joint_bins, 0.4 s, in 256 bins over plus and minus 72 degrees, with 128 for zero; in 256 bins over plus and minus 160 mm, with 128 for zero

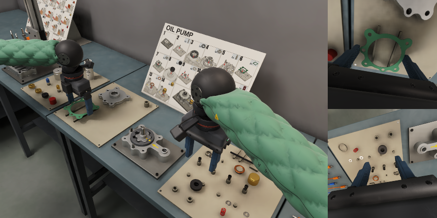R joints 98 51 -85 121 -81 97 -110, 645 -189 906, 0 0 -100, 0 100 0, 60. L joints 89 66 -85 122 91 -93 56, 639 330 817, 0 0 -100, 1 -100 0, 105. Torso joints 454. Base. Camera 251 -380 1388, 62 50 -61, 64 -77 3

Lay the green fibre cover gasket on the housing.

128 128 128 128 128 128 128 140 132 122 132 127 134 122 134 237 128 128 128 128
